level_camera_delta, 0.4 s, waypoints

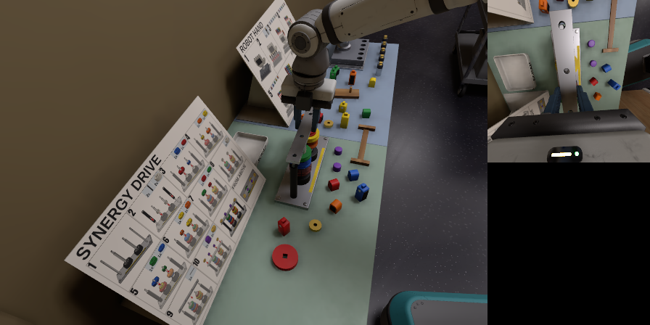R 96 473 544, 0 100 0, 93 1 -38, 29. Camera 638, -9 73 67, 99 12 0

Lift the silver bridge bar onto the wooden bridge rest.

R583491532500493500471
